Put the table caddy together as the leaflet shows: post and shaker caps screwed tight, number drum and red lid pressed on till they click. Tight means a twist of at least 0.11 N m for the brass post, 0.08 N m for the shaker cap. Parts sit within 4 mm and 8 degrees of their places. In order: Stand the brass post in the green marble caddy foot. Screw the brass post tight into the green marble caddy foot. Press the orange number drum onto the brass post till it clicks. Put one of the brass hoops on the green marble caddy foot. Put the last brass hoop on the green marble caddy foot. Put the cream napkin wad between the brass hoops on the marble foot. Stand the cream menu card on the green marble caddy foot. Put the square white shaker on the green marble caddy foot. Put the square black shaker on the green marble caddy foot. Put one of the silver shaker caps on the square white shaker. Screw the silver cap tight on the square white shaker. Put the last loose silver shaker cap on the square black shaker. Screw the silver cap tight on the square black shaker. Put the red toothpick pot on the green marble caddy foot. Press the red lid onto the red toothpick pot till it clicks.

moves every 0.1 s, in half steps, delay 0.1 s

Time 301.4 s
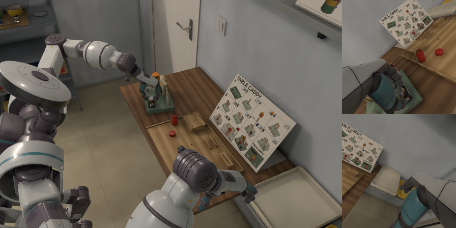C543 R539704368500600500596500527119t521486652i530630654m506630655e448717297 L471766571499600499403499477035t521469654i534414655m509414654e342710618

Re499500499 L501500499503416500500e571474502
L501500499503408500500
L501496499503402500500e613464493
L503498497504400501500
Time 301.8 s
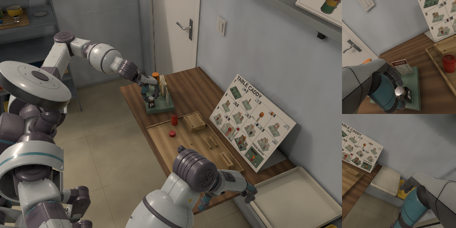C543 R539703368500600500596500527119t521486652i530630654m506630655e448717297 L470766571501600498438499422035t521469654i534414655m509414654e359705618

L504496499504404504500e628466480
L504498499504418504500
L501498499503440503500
L501498499503468503500
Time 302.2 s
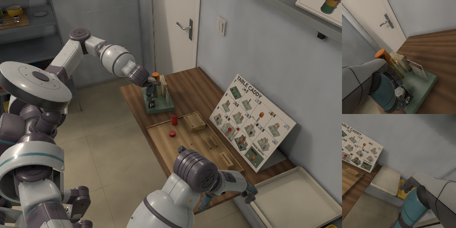C543 R539704368500600500596500527119t521486652i530630654m506630655e448717297 L471766571501600499493499400035t521469654i534414655m509414654e379701615

hold
hold
L500500500
Lt500496500i500503500m500502500
L500502500500502500500t500494500i500505500m500505500
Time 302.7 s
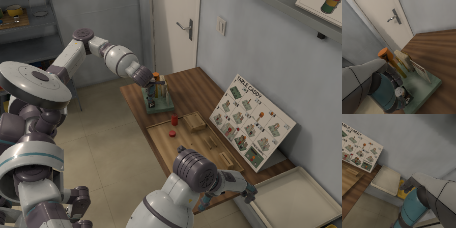C543 R539704368500600500596500527119t521486652i530630654m506630655e448717297 L471765571500600500497500400035t521469654i534414655m509414654e381700614

Lt500494500i500505500
L500500500500502500500t500495500i500505500m500505500
L500500500500504500500t500500499i500505500m500499500
L500500500500504500500t500498499i499501500m500501500
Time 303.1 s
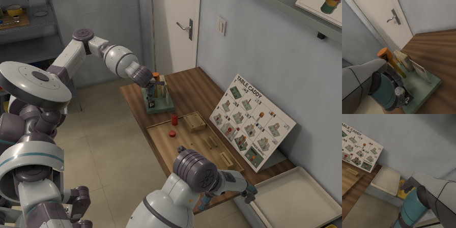C543 R539703368500600500596500527119t521486652i530630654m506630655e448717297 L471765571500600500496500400025t521465654i534420655m509419655e381700614

L500500500500504500500t501492498i499502499m500503499
L500500500500504500500t501487497i499504498m500505498
L500500500500506500500e493496501
L499498501500512500500e487496502
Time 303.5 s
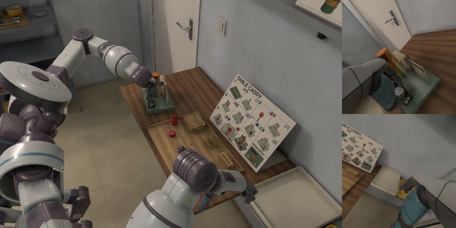C543 R539704368500600500596500527119t521486652i530630654m506630655e448717297 L471766571500600500493500400024t521464653i534420655m509419654e380701614

L497498500500522500500
L497500500500542500500
L500500500499564499500i499505499m500505499e424512515
L499498501499584499500t501488497i499506499m500506498
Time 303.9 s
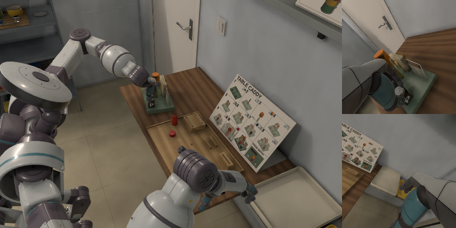C543 R539704368500600500596500527119t521486652i530630654m506630655e448717297 L471766571499600500469500405023t522463653i534420654m509419654e371702616

L499498501499596499500t501486497i499507499
L497500503499598499500i499507498e381532507
L497500503497594497500m499507498
L499500501497586497500
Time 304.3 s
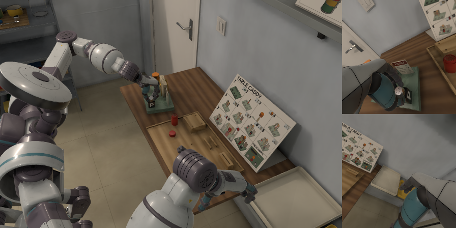C543 R539703368500600500596500527119t521486652i530630654m506630655e448717297 L471766571498600501415499447023t522463653i534420655m509419654e348707618

L499500501497578497500
L501500501496576499500
L500500503496574499500
L499500501496572499500
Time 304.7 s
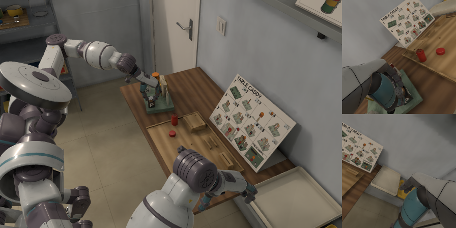C543 R539703368500600500596500527119t521486652i530630654m506630655e448717297 L471766571499600501400499503023t522463653i534420654m509420654e339711618

L500498500496572499500
L501498501497572500500e523490503
L501500501499572501500
L503500500499574501500
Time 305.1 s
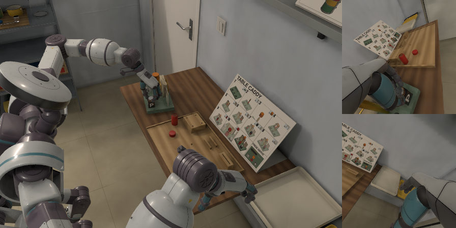C543 R539703368500600500596500527119t521486652i530630654m506630655e447716297 L471765571500600501415500553023t522463653i534420654m509420654e343710618

Re499500499 L503502500499578501500e562486502
L503500500497586503500
L503500500497592503500t500486496
L503502500500600503500e606484495
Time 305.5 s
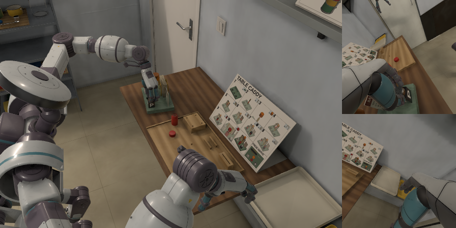C543 R539703368500600500596500527119t521486652i530630654m506630655e447716297 L471766571501600500461500592023t522463653i534420654m509420654e357708618

L503500497500604503500
L503498497500590503500e597480486
L503500497501566504500
L500500497501534504500
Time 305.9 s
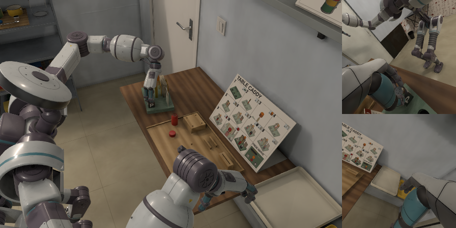C543 R539704368500600500596500527119t521486652i530630654m506630655e448717297 L471766571501600500528500596023t521463653i534420654m509420655e376705616

L499500499
L499500501500502503500
hold
hold
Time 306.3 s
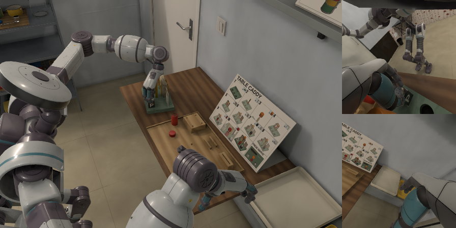C543 R539703368500600500596500527119t521486652i530630654m506630655e448717297 L471766571500600500537500593022t521463653i534420654m509420655e378704615

Lt500491498i499505499m500504498
L499500499500498500500t500497500i500501500m500501500
L500500500500496500500t500501500i500499500m500499500
L500500500500492500500
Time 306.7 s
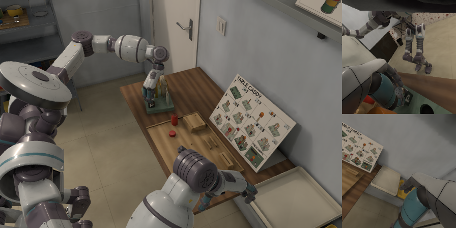C543 R539704368500600500596500527119t521486652i530630654m506630655e448717297 L471766571500600500536500593024t521464654i534420655m509419655e378705615

L500502500500486500500i500499500m500499500
L499500501500468500500t500501500i500499500m500499500
L499500501500446500500t500503500i500496500m500496500
L497498500501422499500t500506500i500494500m500496500e422508514
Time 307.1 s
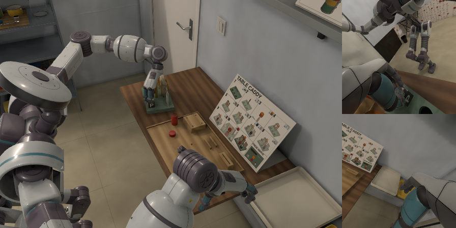C543 R539704368500600500596500527119t521486652i530630654m506630655e448717297 L471766571499600500518500598028t521465654i534418655m509418655e371706617

L497498500500408497500i500496500
L497498500499404496500t500502500i500499500
L497498500500404497500i500501500e404514504
L499498499500410497500
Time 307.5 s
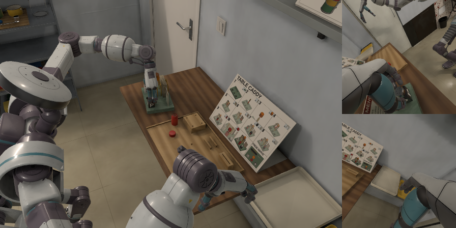C543 R539703368500600500596500527119t521486652i530630654m506630655e448717297 L471766571499600501462499592037t521470654i534413655m509414655e356708618

L497498497499418496500
L497500497499424496500
L500498500500428497500
L500498500500428497500
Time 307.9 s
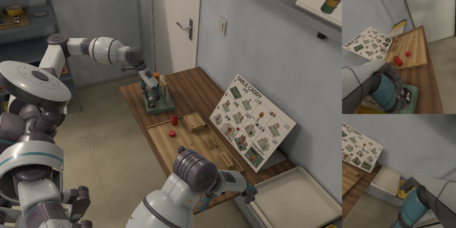C543 R539704368500600500596500527119t521486652i530630654m506630655e447716297 L470766571499600500412499547036t521470654i534414655m509414655e340711618

L500500497500428497500
L499500499503428497500
Re501500499 L500500500504428499500e516490501
L501498499501426499500
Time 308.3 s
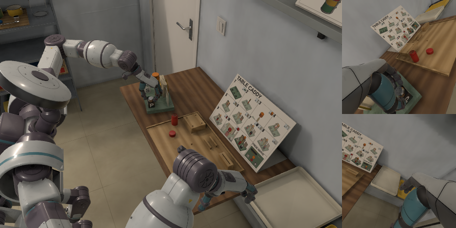C543 R539703368500600500596500527119t521486652i530630654m506630655e447716297 L470766571499600499400499495036t521470654i534414655m509414655e340711618

L503496500501416499500
L501498499503412500500
L501500499504406501500e602464499
L501498499504402501500
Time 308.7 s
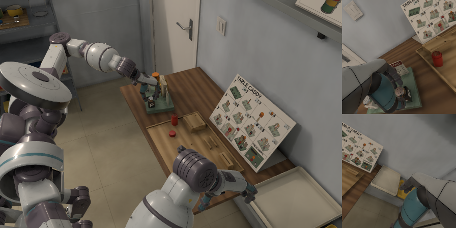C543 R539703368500600500596500527119t521486652i530630654m506630655e447716297 L470766571500600498421499439036t521470654i534414655m509414655e354706618

L504496499504400501500e629462486
L504500499503406503500
L504498499503422503500e603476478
L501500499504446504500
